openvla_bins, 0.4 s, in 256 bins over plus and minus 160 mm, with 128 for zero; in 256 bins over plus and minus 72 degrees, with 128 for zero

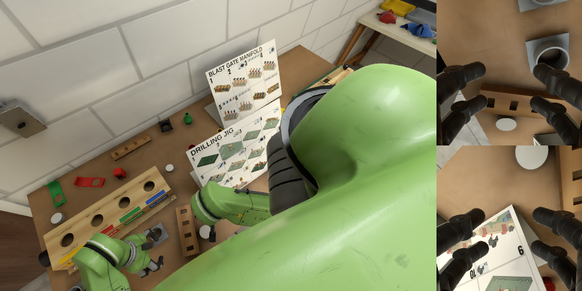R -15 223 663, 0 37 93, -100 1 -1, 44, tips 19 -30 146, 18 30 147, -18 30 146, -18 -30 146. L -214 345 622, 14 45 88, -39 -79 46, 44, tips 18 30 146, 18 -30 146, -18 -30 146, -18 30 147. Base. Camera 815, 0 -50 -86

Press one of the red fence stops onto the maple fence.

128 128 128 128 128 128 88 128 128 128 128 128 128 128 128 128 128 128 128 86 77 157 130 112 95 89 128 128 128 128 128 128 128 128 128 128 128 128 128 128 128
